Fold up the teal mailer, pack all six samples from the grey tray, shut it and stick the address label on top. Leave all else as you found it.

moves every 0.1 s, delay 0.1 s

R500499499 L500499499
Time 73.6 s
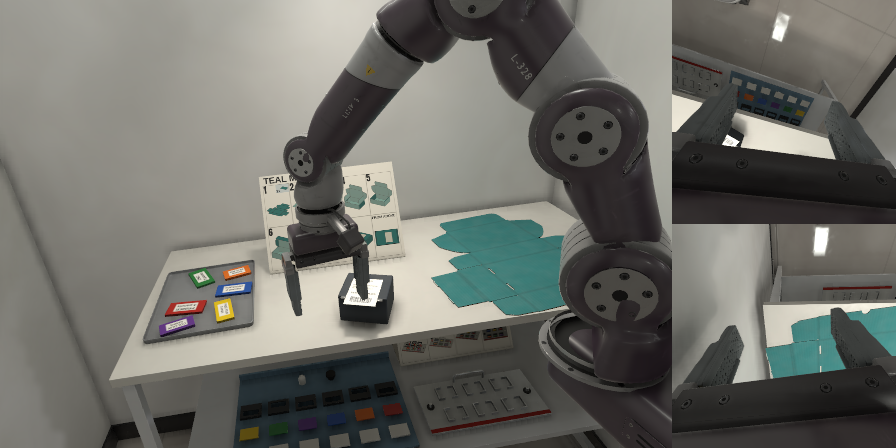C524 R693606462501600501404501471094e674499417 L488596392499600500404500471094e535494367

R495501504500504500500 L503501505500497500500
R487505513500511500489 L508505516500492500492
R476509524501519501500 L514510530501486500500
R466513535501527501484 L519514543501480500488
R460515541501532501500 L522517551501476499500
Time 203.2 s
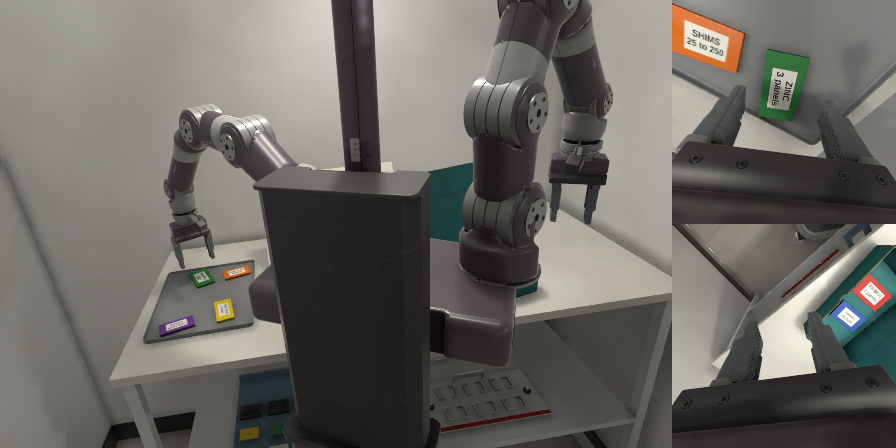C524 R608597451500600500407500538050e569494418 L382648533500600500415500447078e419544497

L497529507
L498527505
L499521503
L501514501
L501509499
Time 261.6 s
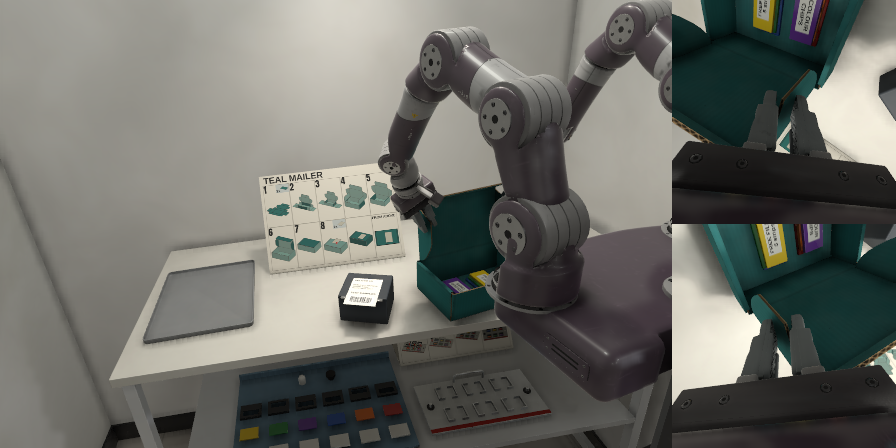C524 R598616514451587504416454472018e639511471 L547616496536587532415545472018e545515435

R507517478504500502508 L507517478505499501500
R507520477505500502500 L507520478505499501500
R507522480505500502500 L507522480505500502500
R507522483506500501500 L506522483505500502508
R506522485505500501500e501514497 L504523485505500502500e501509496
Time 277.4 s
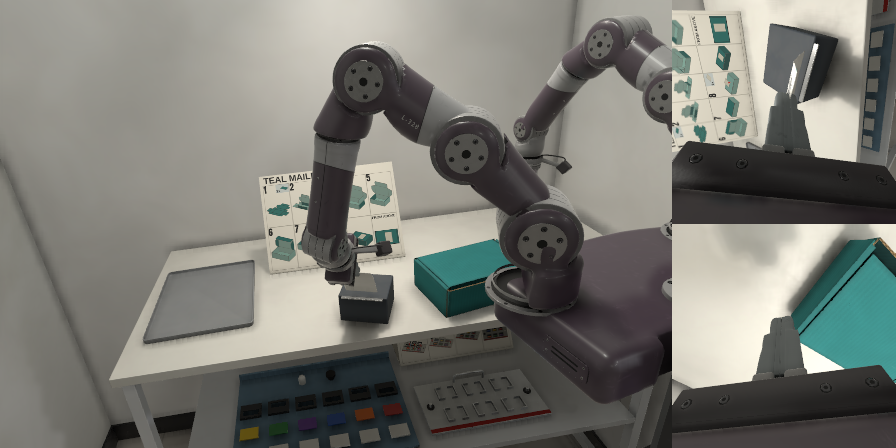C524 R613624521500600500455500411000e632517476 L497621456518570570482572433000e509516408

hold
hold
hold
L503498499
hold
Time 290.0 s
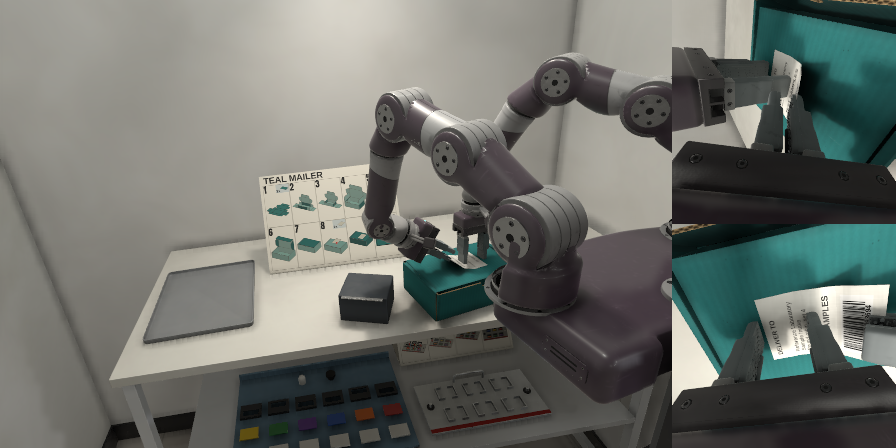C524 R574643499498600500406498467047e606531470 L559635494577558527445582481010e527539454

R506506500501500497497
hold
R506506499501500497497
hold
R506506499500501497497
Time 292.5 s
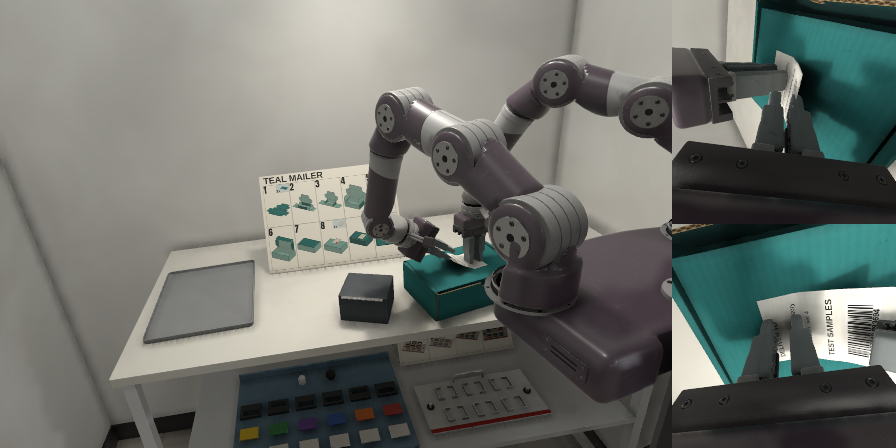C524 R574644499500600500406500467017e606532470 L559635494578557527446582482009e527538454

hold
R503502499500500500497
hold
R503502499500500499497
hold
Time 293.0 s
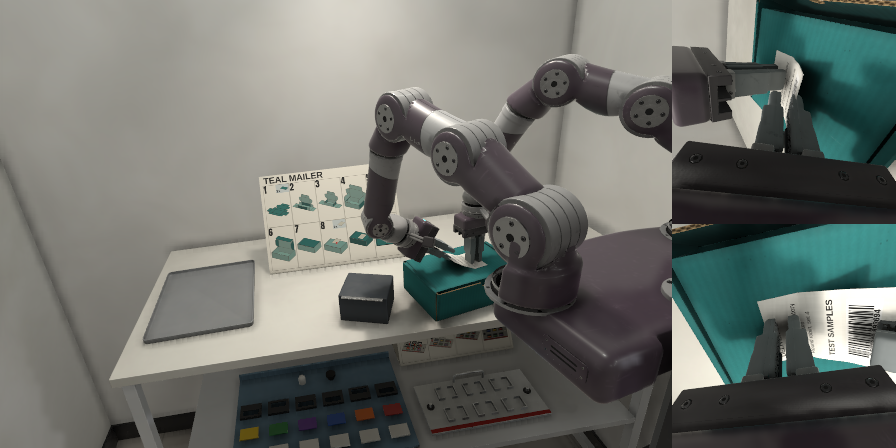C524 R575644499499600500406499467011e606532470 L559635494578557527446582481009e527539454

R502502499499500499497
hold
hold
R503503499500501500500 L501498499
R503504499 L502497500
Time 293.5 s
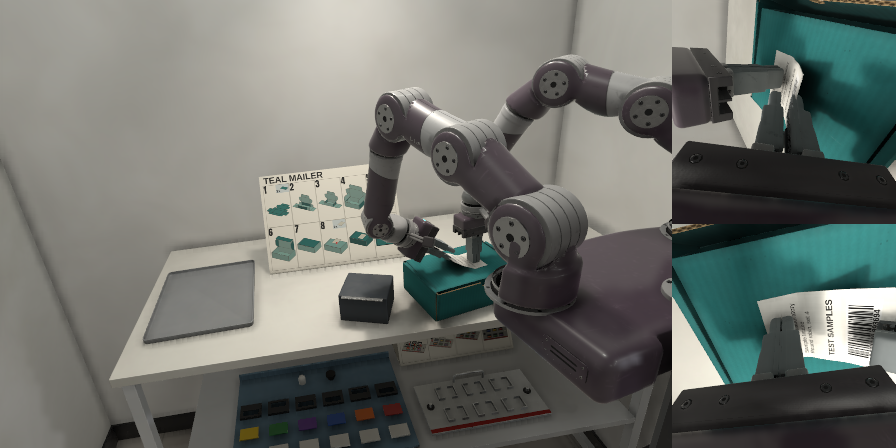C524 R575644499500600500406500467000e606532470 L559635494578557527446582481009e527539454

R503505499 L502497500
L502497500
L501497499
L499497499
L497496498
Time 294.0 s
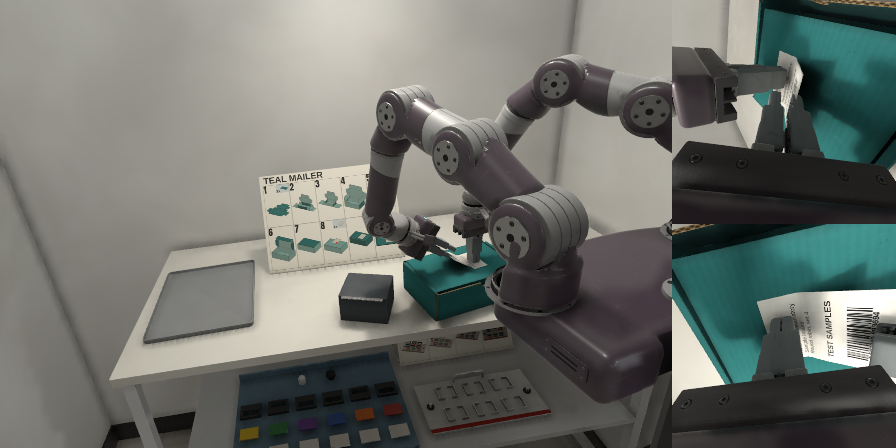C524 R574644499500600500405500467000e606532470 L559634494577557527446582481010e528538454

L495495497
L493493497
L492493496
L493493496
L493493496
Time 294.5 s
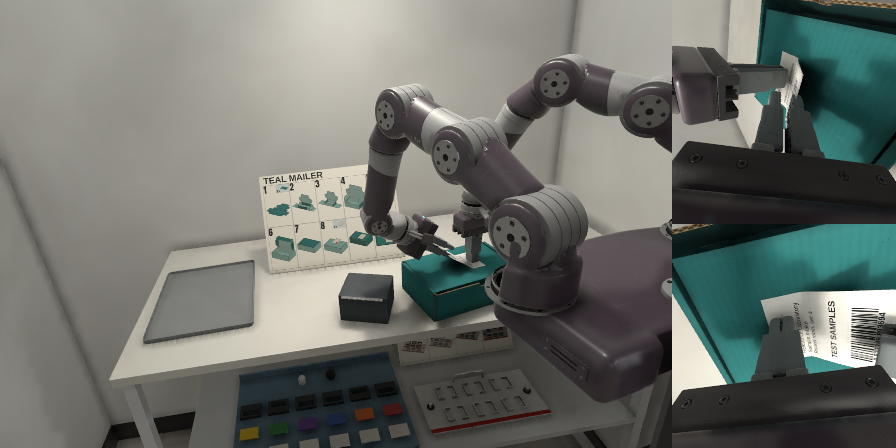C524 R574644499499600500406499467001e606532470 L558633494577557527446582481010e527537453

hold
hold
hold
R504504499 L498500499
R502501498 L501505499
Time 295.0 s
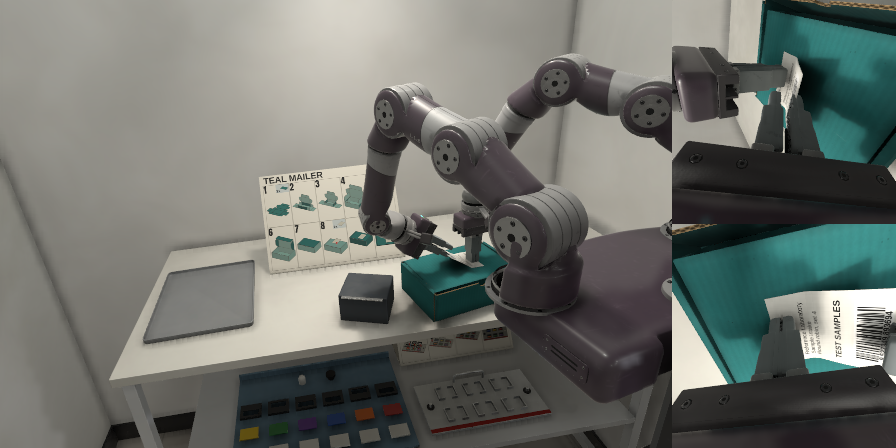C524 R574643499498600500406498467001e606532470 L557632493577557527446582481010e526536453

R496497496 L501504499
R491495495
R492499496
R496505497
R499507499
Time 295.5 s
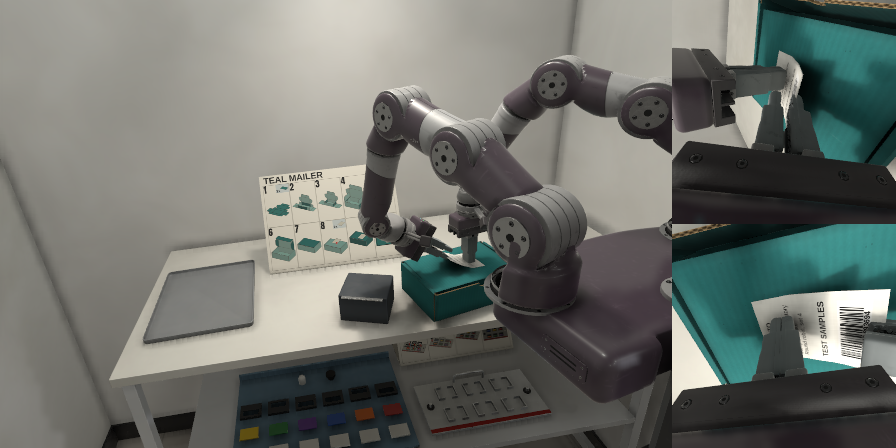C524 R571643498500600500405500467000e604532468 L557634493578557527446582481010e526537453

R501507500
L499499499
L497497499499501500500
L496497499496505499500
L497496498493510497500
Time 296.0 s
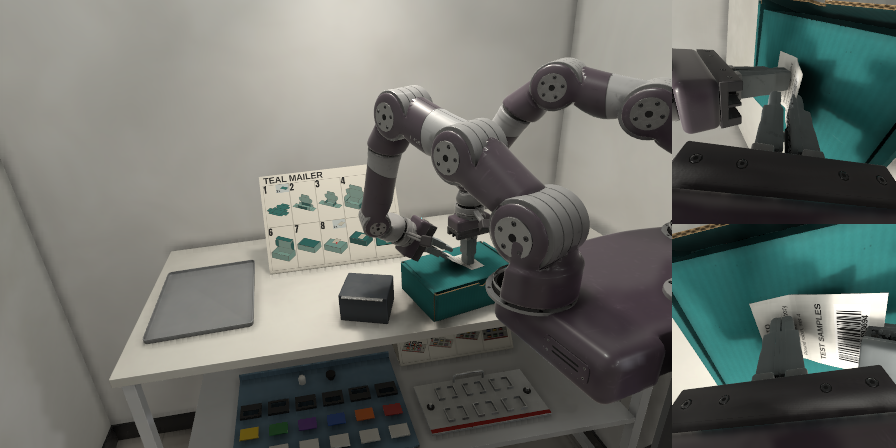C524 R570644498500600500405500467000e603533468 L557633493577557527446582481010e526538453

R501500500500500500500 L502500499502498501500
L503501498505493502500
hold
hold
R502500499 L501499500
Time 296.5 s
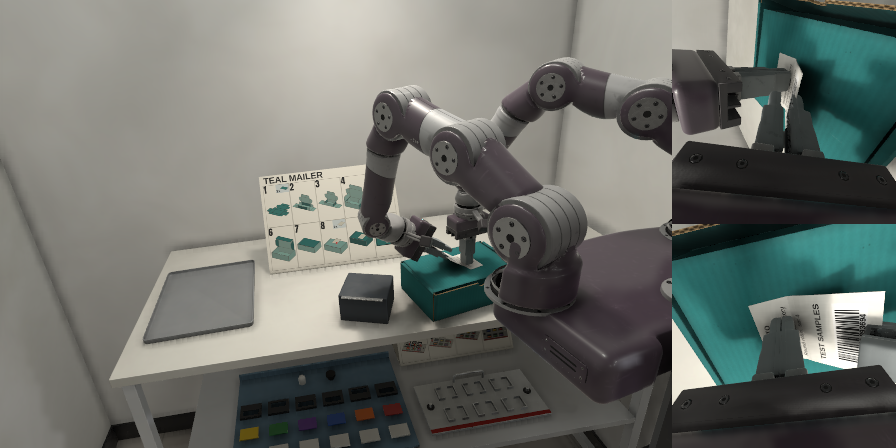C524 R570644498500600501405500467000e603533468 L557633493577557527446582481010e526537453

hold
R502501499
R502505499
R502507499
hold
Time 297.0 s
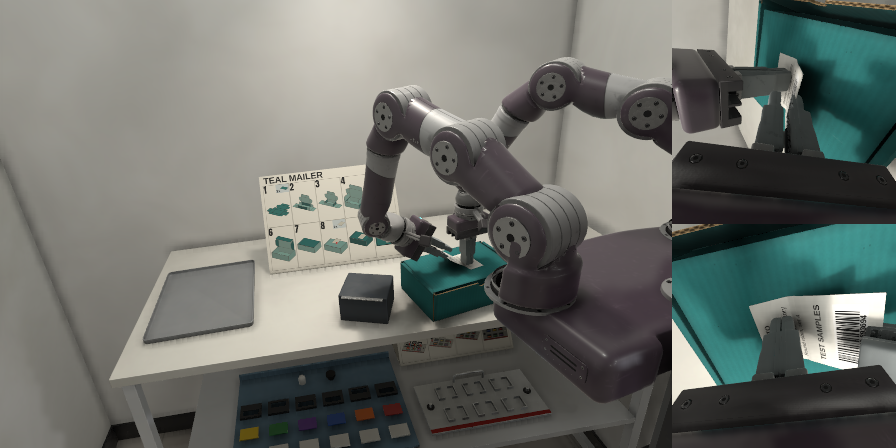C524 R570644498499600501405500467000e603533468 L557633493577557527446582481010e526537453

hold
L499498499
L497497498499501500500
L497496498497506499500
L496496498494511498500
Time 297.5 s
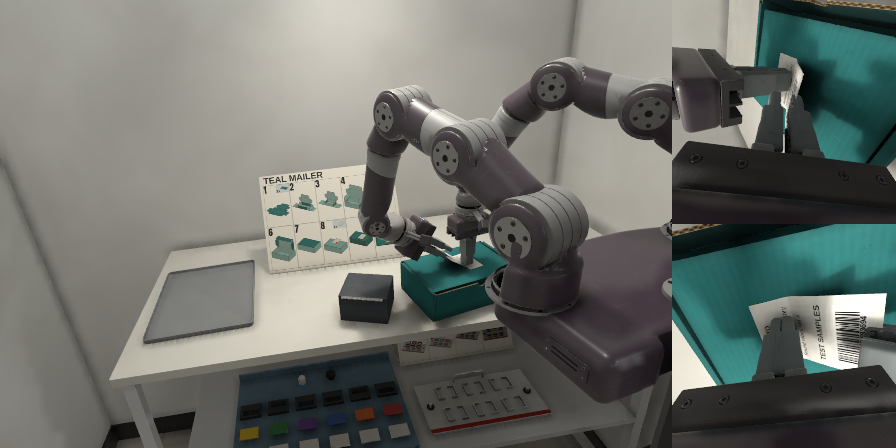C524 R570644498499600501406500467000e603533468 L557633493577557526446582481010e526538453

L496497497492513497500
L498497496491513497500
L499497496494509498500
hold
hold
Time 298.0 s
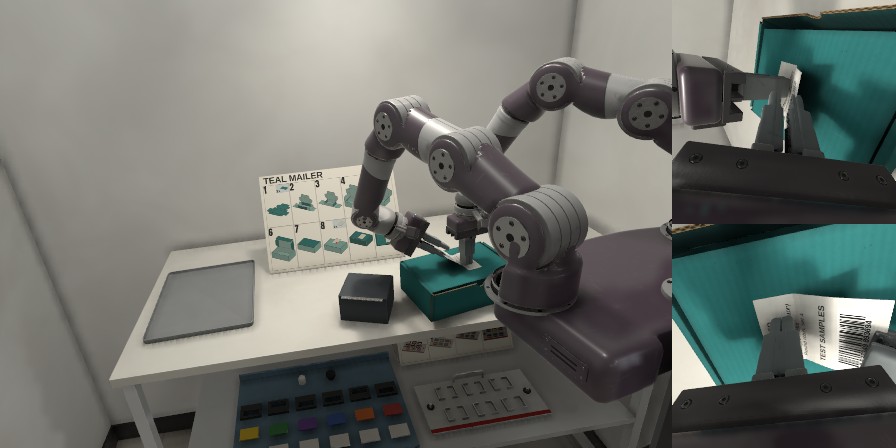C524 R569644498499600500405499468000e603533468 L556633493582556507446582482010e526543456

L499497497501496501500
L498497497505491502500
L497496498507488503500
L496495499508488503500
R504507499 L496496500508487503500
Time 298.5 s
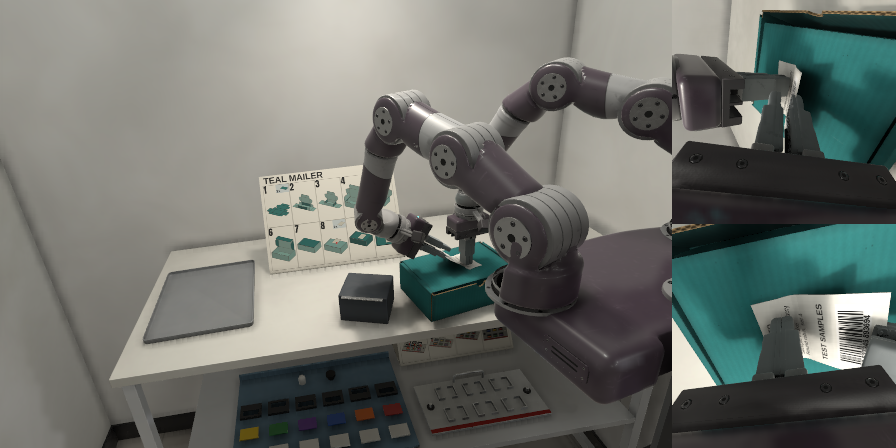C524 R569644498499600501406499467000e603533468 L556633492580557519446582481010e526539454

L495496501509487503500
L495495501509487504500
L495495501508488504500
R501500500500500500500 L501500500500501500500
hold
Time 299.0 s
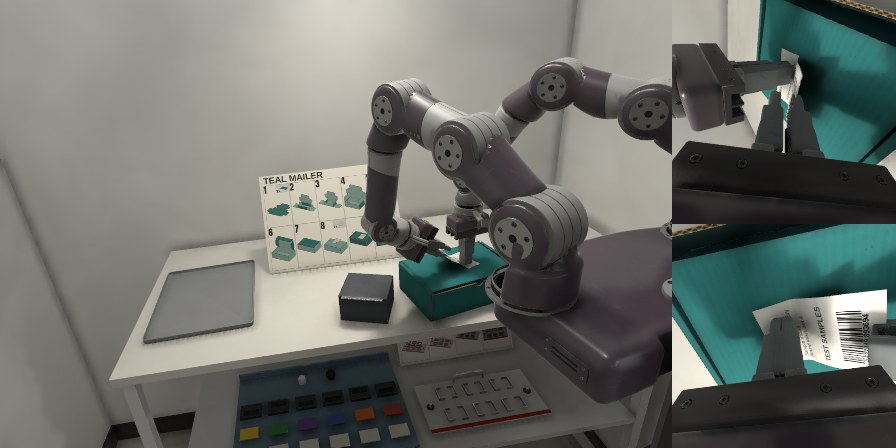C524 R569644498499600501406499467000e603533468 L555632492570557543446582481010e525534450

L501500499498503499500
hold
hold
R501502499
R501505499 L500499499500501501500
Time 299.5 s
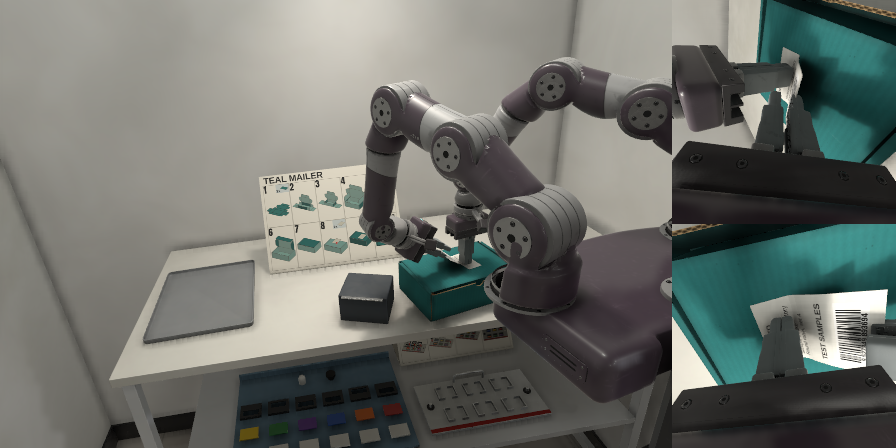C524 R569644498499600501406499467000e603533468 L556632492573556538446582481010e525535450

L499498499498504500500
L498497498496507499500
L497497497494510498500
L498497497493512498500
L498497497492513497500
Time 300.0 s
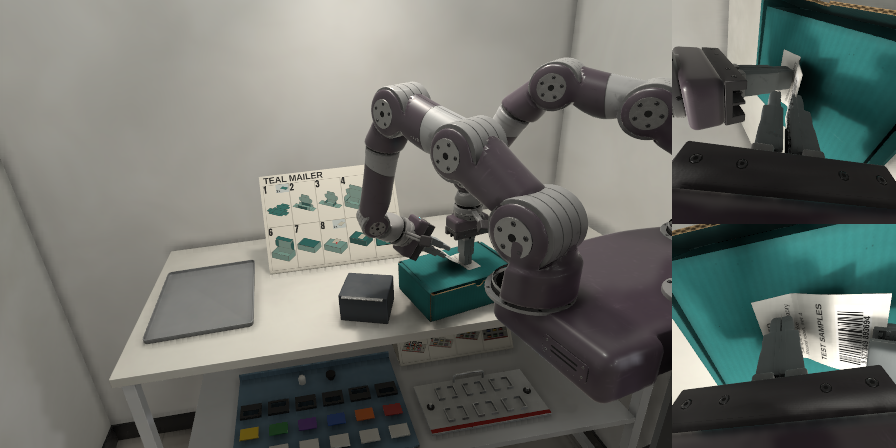C524 R569644498498600502406499467000e603533468 L555632493577557529446582481010e525536452

L499497497492513497500
L499497497492512497500
L499497496493511498500
L499497496498503499500
L499497497504493501500
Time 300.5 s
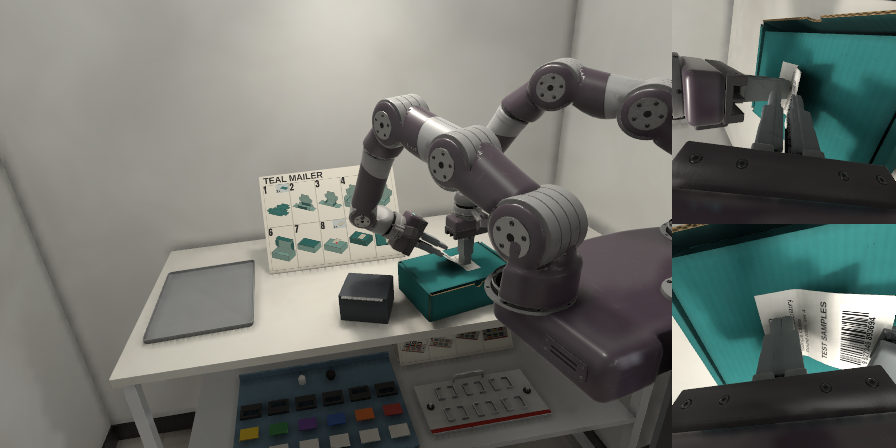C524 R569644498498600501406499467000e603533468 L555632492582556506445582482010e526542456

L499497498507488502500
L497496500508486503500
L497497500509486504500
L497496500509487504500
L497497500506491503500
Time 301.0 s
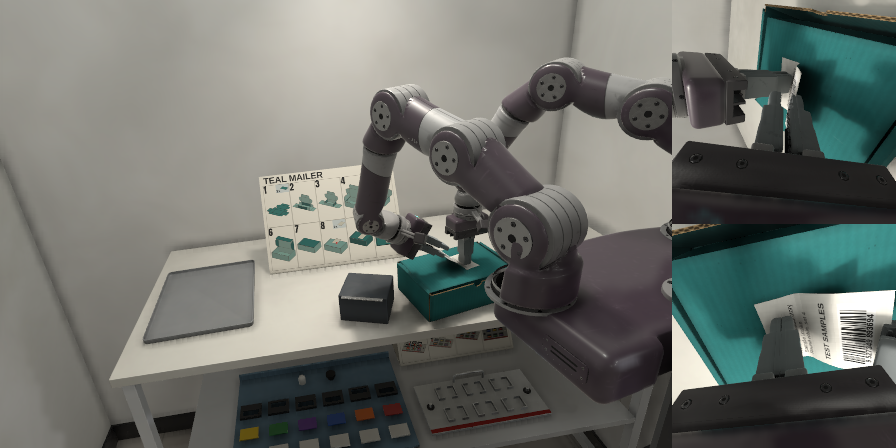C524 R569644498498600502406499467000e603533468 L554632491577557527446582482010e525536451

hold
hold
hold
L498496500497506499500
L498496500493512497500
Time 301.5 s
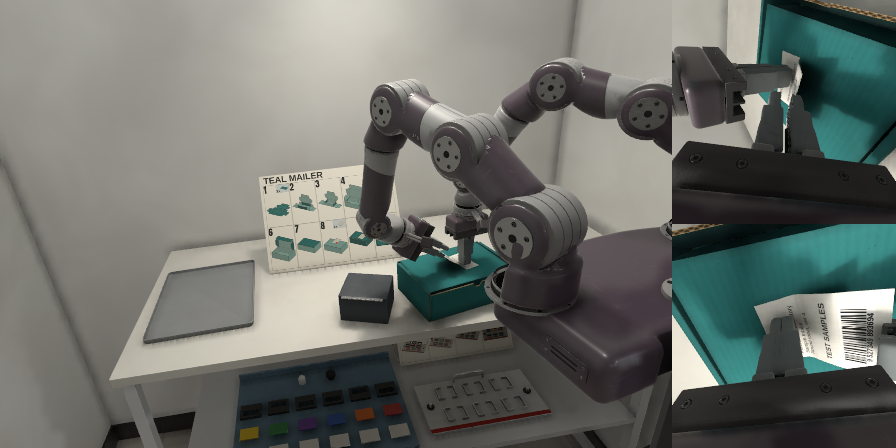C524 R568644498498600502406499467000e603533468 L554631491574557535446582481010e525534450

L499497498491515496500
L499498496490516496500
L499497495489517496500
L499497496490515497500
R503505500 L499497497497504499500
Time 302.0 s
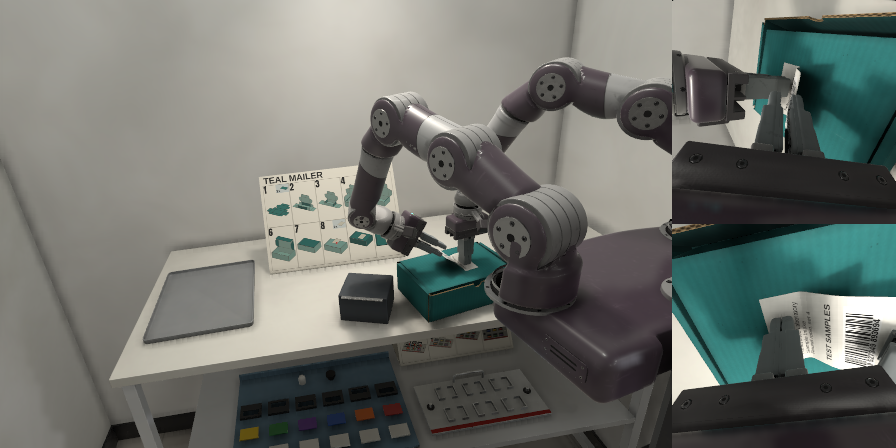C524 R569644498498600501406499467000e603533468 L553631492583556507446582482010e525541455

L500497497505493501500
L499497498509486503500
L498496499510484504500
L498497500510484504500
L497497501510485504500
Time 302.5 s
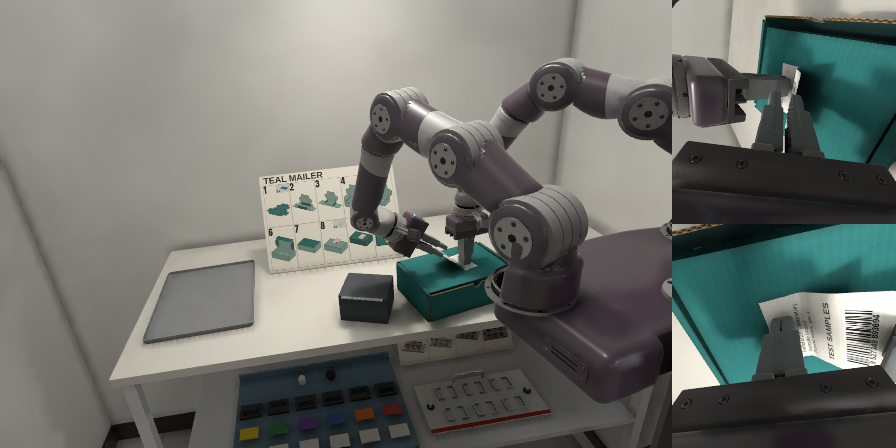C524 R569644498498600501406498467000e603533468 L554631491580557520446582482010e524537452

L497497501507490503500
hold
hold
hold
hold
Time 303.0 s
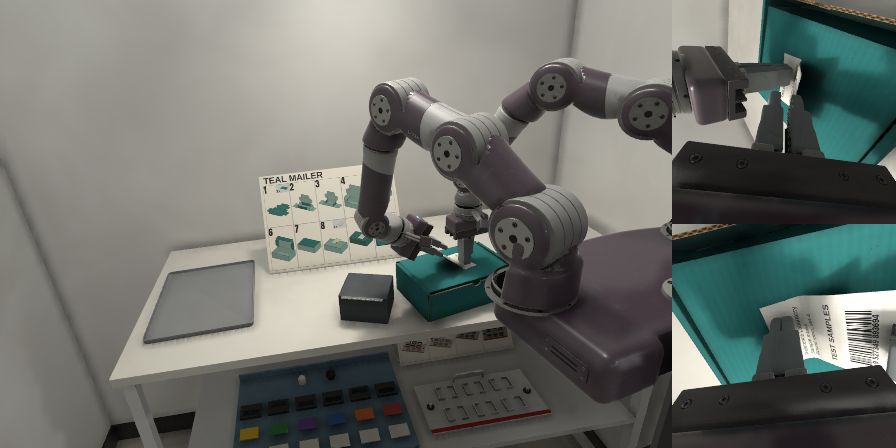C524 R568644498498600502406499467000e603533468 L553631491574557535446582481010e524534449

L499497500497506499500
L499497500493513497500
L499498498490516496500
L499498496490516496500
L499498496490516497500
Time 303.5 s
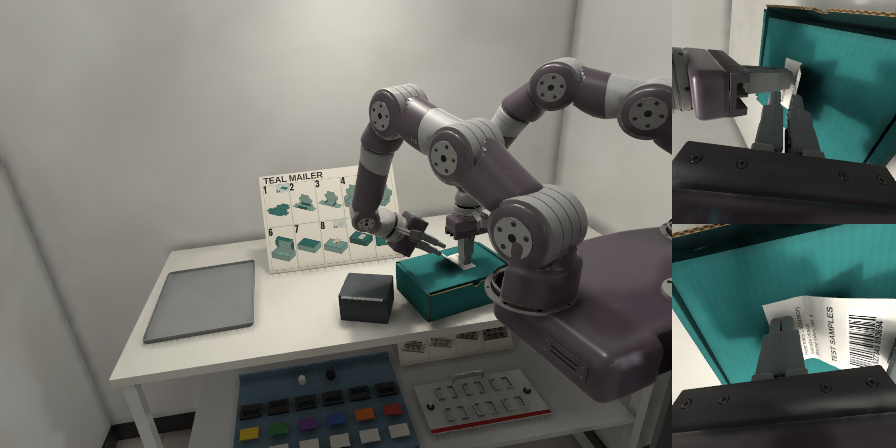C524 R569644498498600502406499467000e603533468 L553630492580557520446582481010e524537452

L499497496491514497500
L499497496494509498500
hold
L500498498499502500500
L500498498
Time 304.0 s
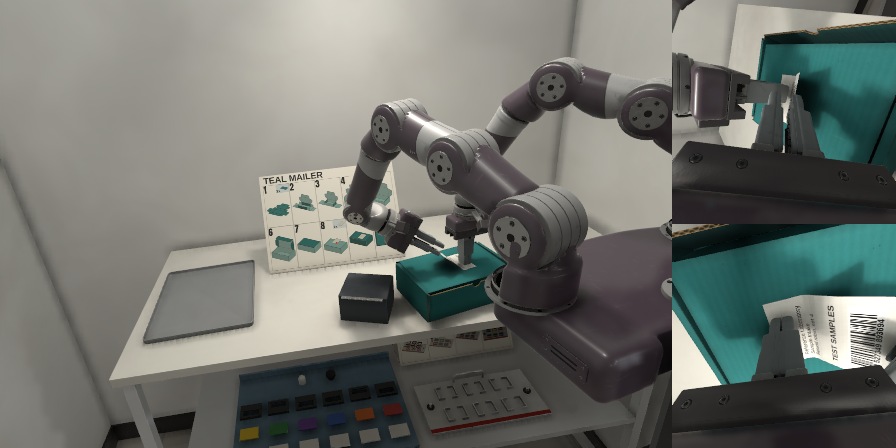C524 R569644498498600502406498467000e603533468 L552630491584555499446582481010e525544456

hold
L499497499501500500500
L499497499505495501500
L499497499508488503500
L498496499510485504500
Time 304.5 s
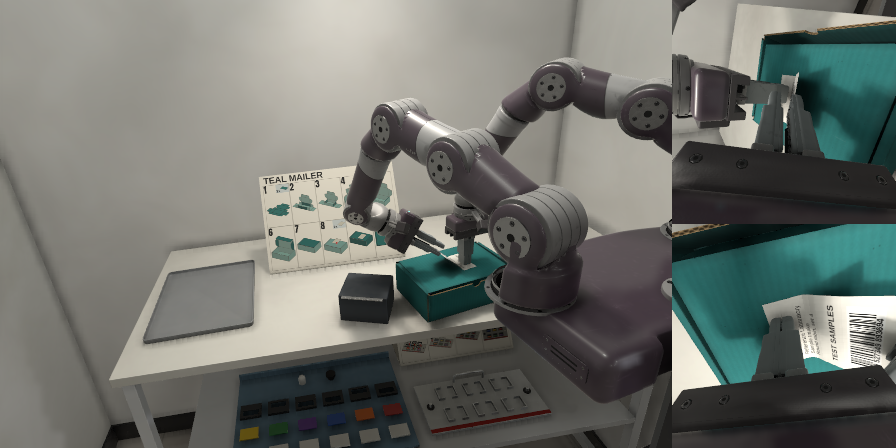C524 R569644498498600501406498467000e603533468 L552630491583555502446582482010e525543455

L497496499511484504500
L497496499511485504500
L495496499509486504500
L495495499507489503500
L494494499505493502500
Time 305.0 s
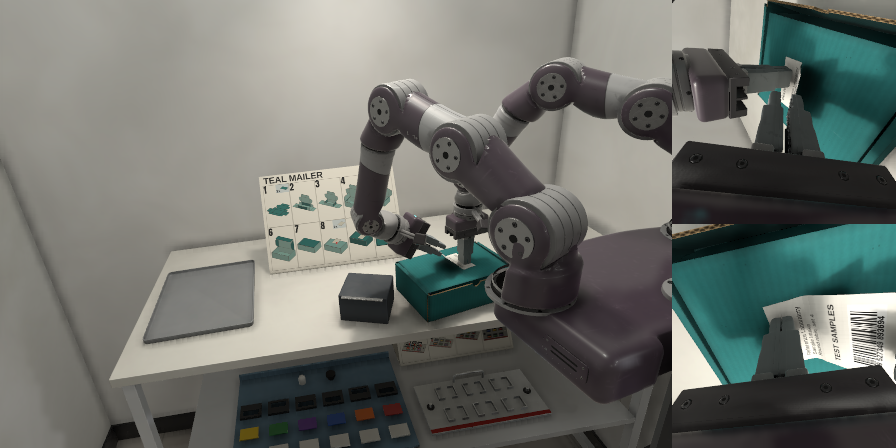C524 R568644498498600502406498467000e603533468 L552630491575557533446582481010e524534449

L494495499503496502500
hold
hold
hold
hold
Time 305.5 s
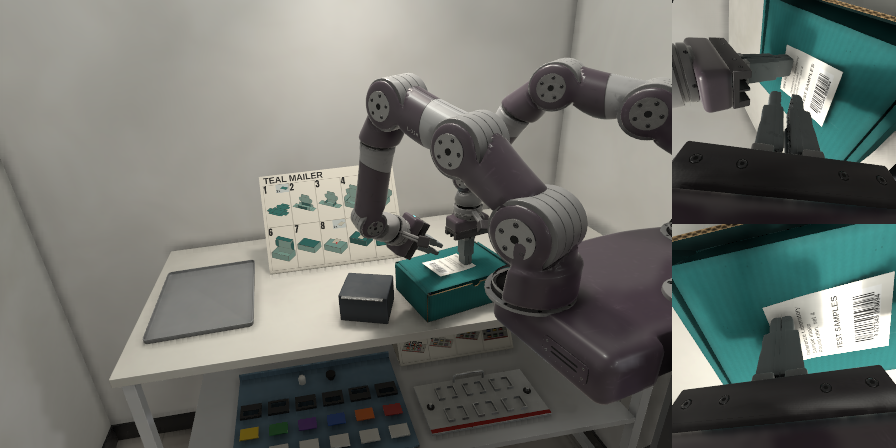C524 R569644498498600502406499467000e603533468 L550628490571557541445582481010e523531446

hold
hold
L502500501
L502500501501500500500
hold
L501499500500500500500
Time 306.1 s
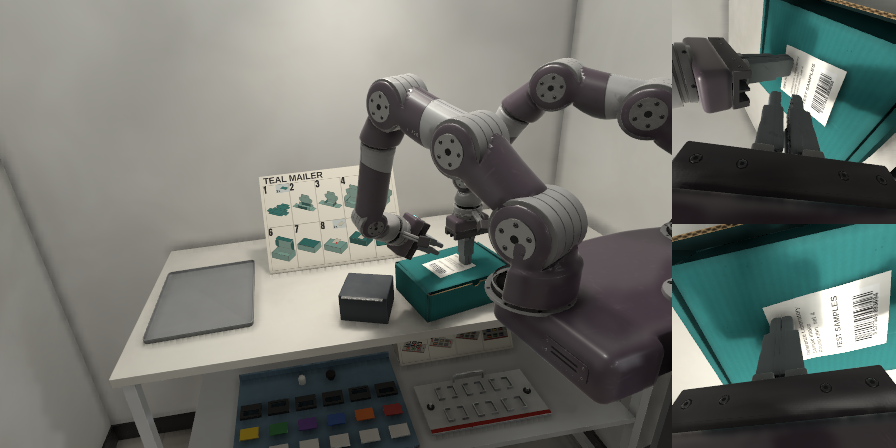C524 R569644498498600502406499467000e603533468 L550629491571557541445582482010e523532447

hold
L498497498
L491495495
R502500500 L482491490
R502492500 L474487485
